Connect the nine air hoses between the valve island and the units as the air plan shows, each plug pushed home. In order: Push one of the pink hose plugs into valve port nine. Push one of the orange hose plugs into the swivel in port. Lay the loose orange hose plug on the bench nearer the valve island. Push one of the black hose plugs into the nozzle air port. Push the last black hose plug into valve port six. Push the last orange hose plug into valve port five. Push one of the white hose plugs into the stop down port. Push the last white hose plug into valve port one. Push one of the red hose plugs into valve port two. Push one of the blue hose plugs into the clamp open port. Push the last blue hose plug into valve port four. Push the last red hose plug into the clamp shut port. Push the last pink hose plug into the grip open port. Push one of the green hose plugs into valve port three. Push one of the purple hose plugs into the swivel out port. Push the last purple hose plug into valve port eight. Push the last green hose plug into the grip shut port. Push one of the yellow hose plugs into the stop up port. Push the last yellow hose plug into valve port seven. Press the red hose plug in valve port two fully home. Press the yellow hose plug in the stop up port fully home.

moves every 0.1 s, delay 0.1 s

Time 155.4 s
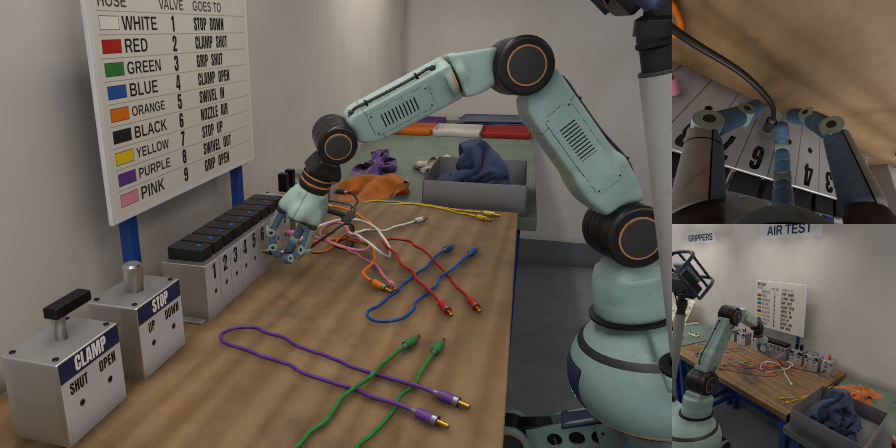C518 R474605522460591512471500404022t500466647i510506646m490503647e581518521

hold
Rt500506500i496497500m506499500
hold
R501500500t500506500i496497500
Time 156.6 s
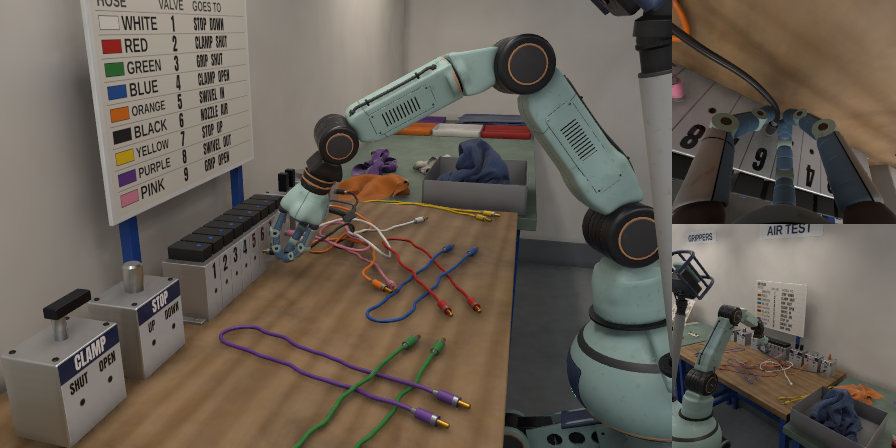C518 R475605523460591512471500404006t500482647i507503649m495505649e581517521

Rt500506499
Rt500507499m505495497
Rt500505498i490496495m509492495
Rt500515492i477489485m522485484
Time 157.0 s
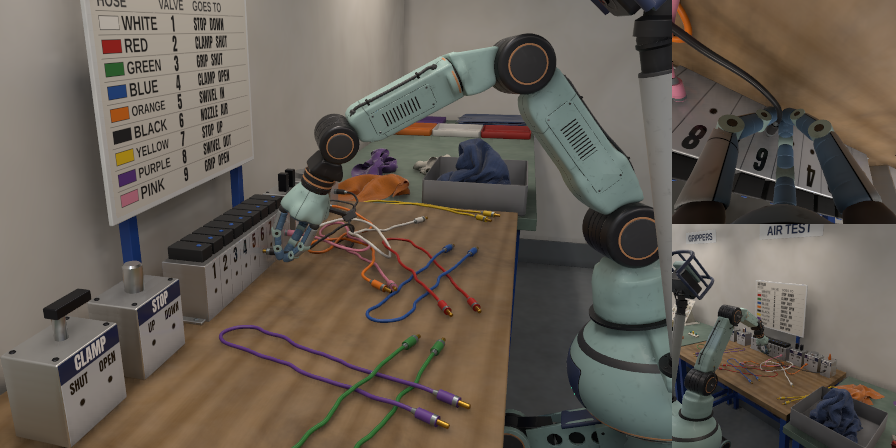C518 R475604523460591512471500404004t500485648i506501649m495506650e581517521

Rt500526484i465482469m534477468
Rt500532478i459479457m540474456
Rm538475457
Ri461483461m534474460
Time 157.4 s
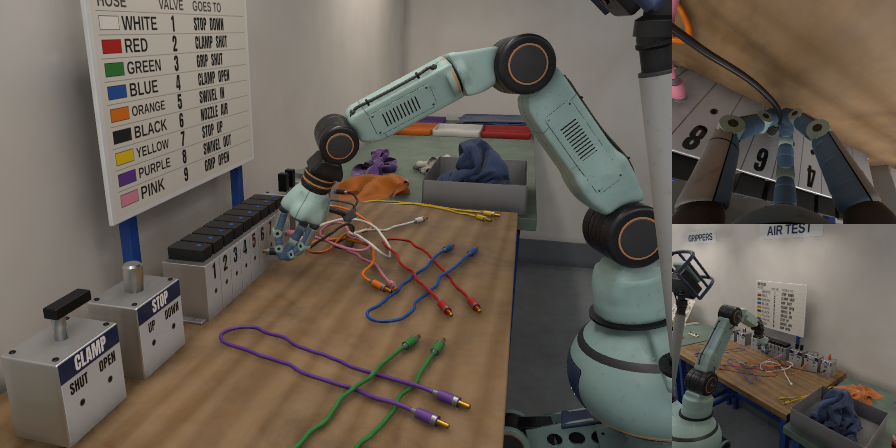C518 R475605524460591512471500404001t500488646i504496647m505508646e581517521

Rm527471463
R498500500
R493500502
R487499503
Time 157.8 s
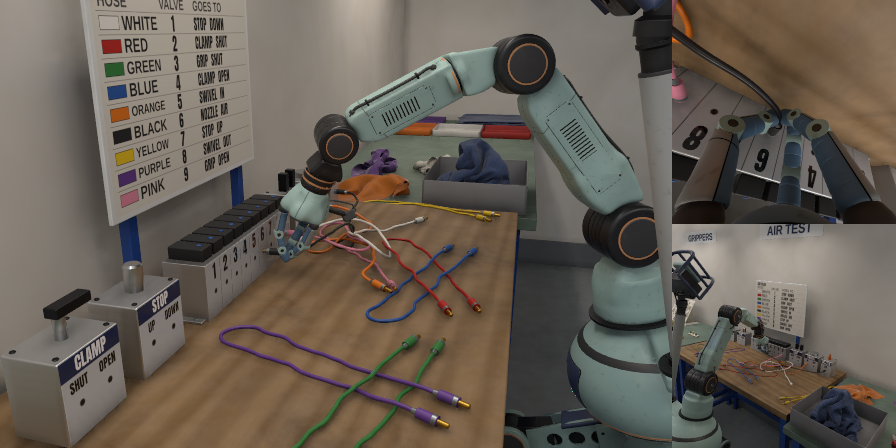C518 R475605524460591512470500404004t500488646i504497647m509510645e581518521

R484500504
R482500505
R482499505
R482498504
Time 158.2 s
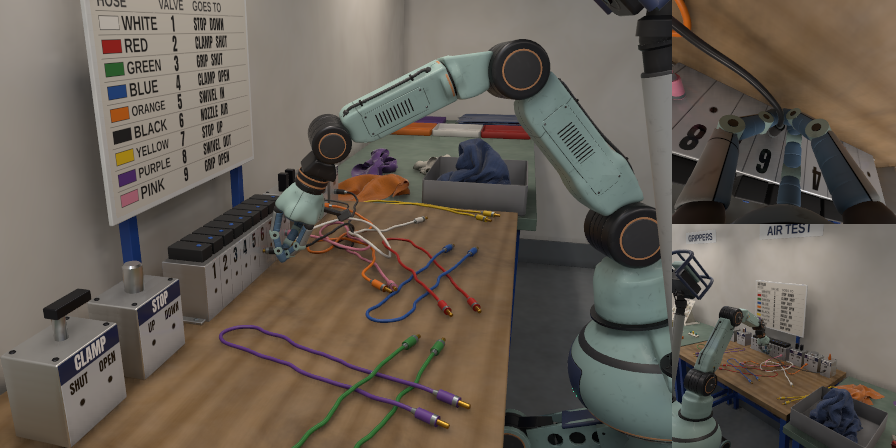C518 R472605525461591512470500405007t500488646i505494647m511509644e577521521

R489496502i459486461m523471466
R496494501
R503493500m523471466
R508493498
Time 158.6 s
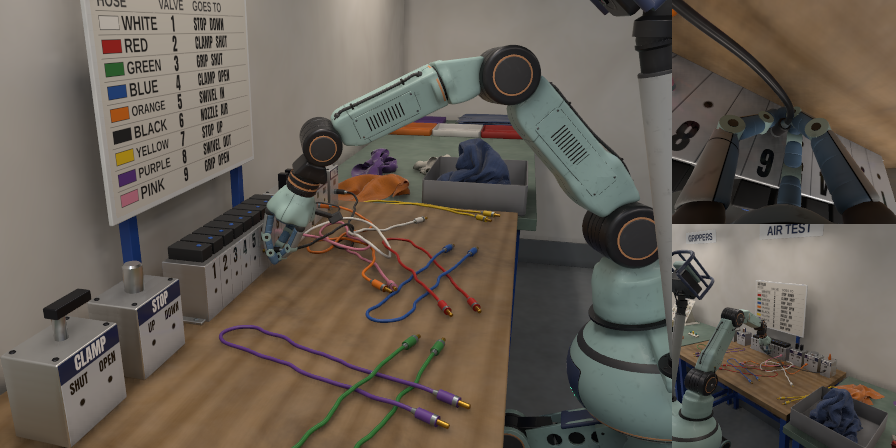C518 R469606525460591512470500404007t500488646i505495647m511510644e576521521

R508494498t500529480
R506494499
Rt500528481
Ri465484463
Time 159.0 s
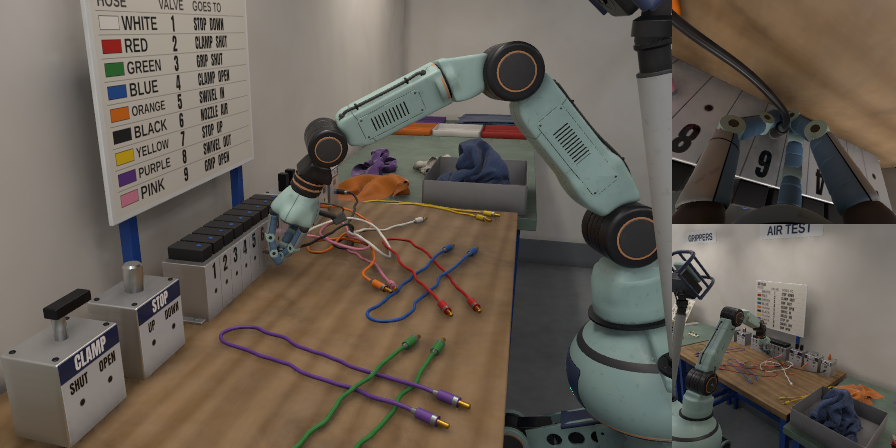C518 R471607525460591512471500404005t500489645i499496645m512511643e578520521

Ri467484464
Rt500511493i480491481m509477484
Rt500484501i507507501m484492503
Rt500484501
Rt500482501i507507501m484492502
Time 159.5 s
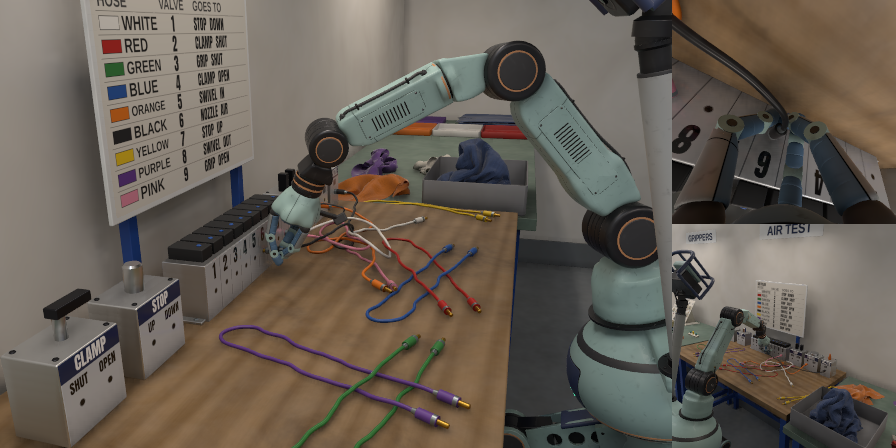C518 R471606525459591512471500404008t500482645i503497646m506512645e578520521

Rt500488501i506509500m490495500
Ri505511500m491493499
Ri505510499m489490498
Ri502503499m489489498
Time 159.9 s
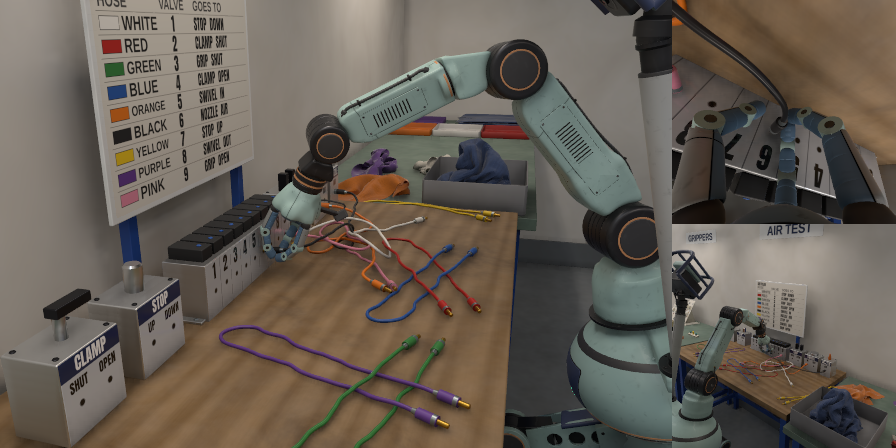C518 R471604524459591512471500404023t500467647i511509647m493509646e578519521

Ri499496500m490488499
Ri497494500m493486500
Rm498485500
Rm502484499
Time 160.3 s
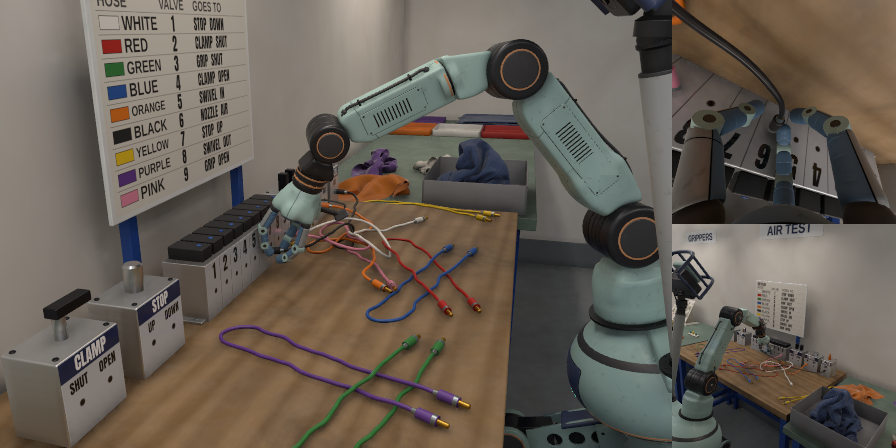C518 R471604524459591512471500404024t500466647i511507647m488506646e579519521

Rm502485499
Rm504485497
Rm504486495
Rm503487494
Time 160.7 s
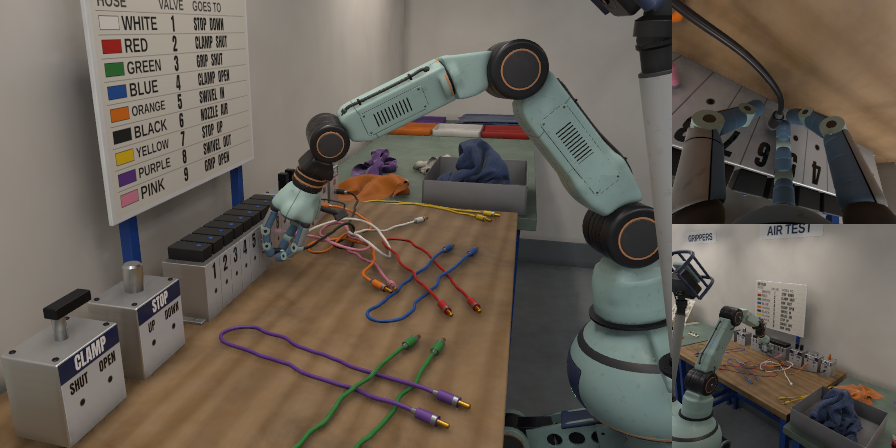C518 R471604524459590512471499404020t500466647i510506646m492504649e579519521

Rm497491496
Rm493494498
Rm491495498
Rm493495497
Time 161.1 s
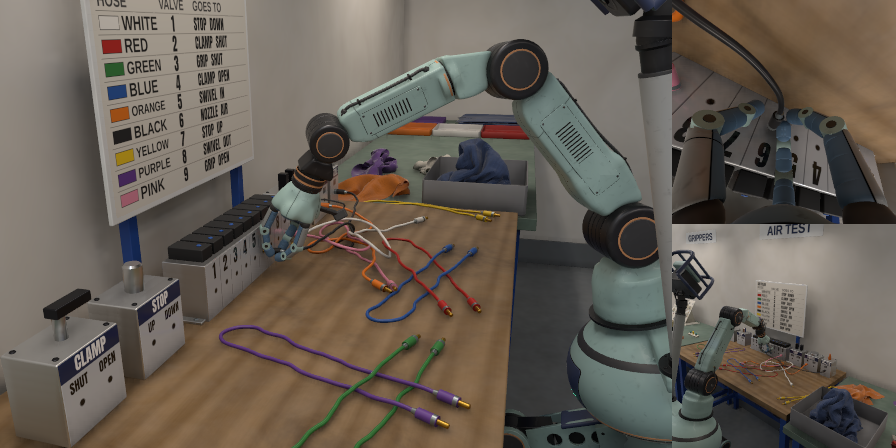C518 R471604524459590512471500404022t500466647i510506646m490505647e579519521

Rm496494497
Rm499492498
Rm503491500
R504503500m505490500
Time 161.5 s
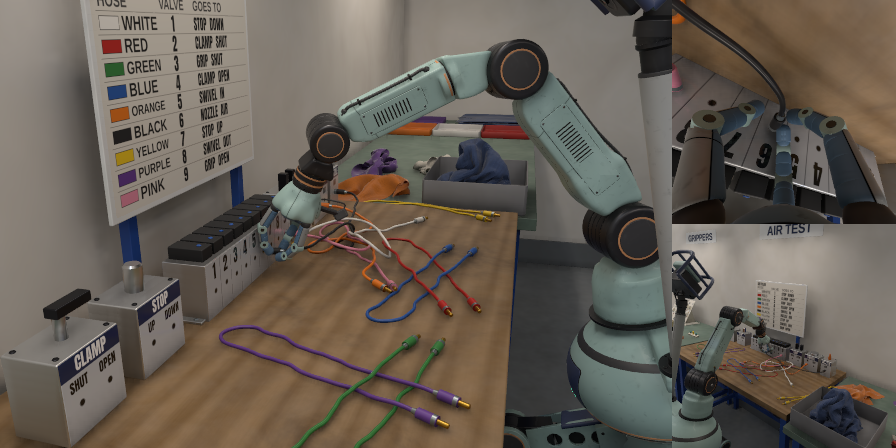C518 R471604524459590512471500404023t500466647i510506646m488506645e579519521

R509504497m506490500
R509505496m507491499
R506505498501501498500m512492496
Rm513494493
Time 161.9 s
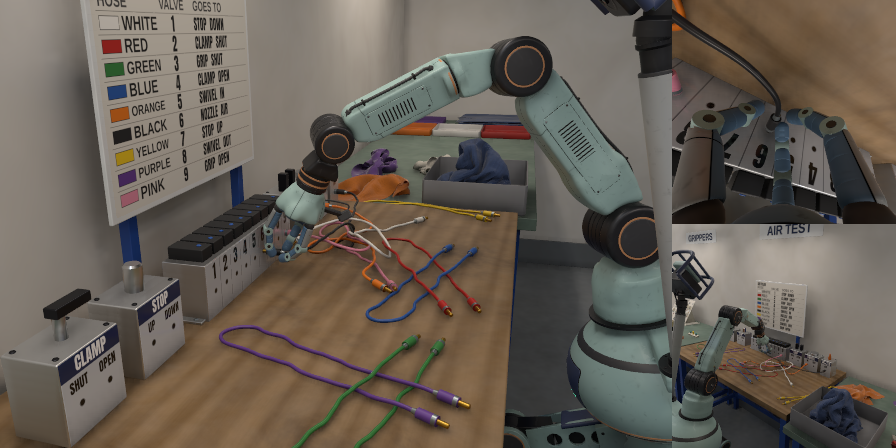C518 R473604523459590512471500404022t500466647i510506646m489503649e580518521

R502503501500500499500m509498494
R502502501m500502498
Rm493505500
Rm491504500
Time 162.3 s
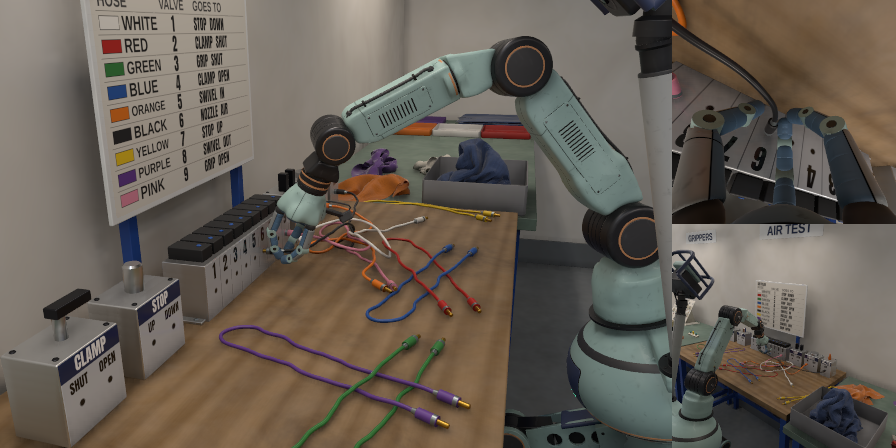C518 R474605523460591513471500404018t500466647i511506647m496504645e580518521

Rm490503500
Rm495500501
Rm500499501
Rm503498501
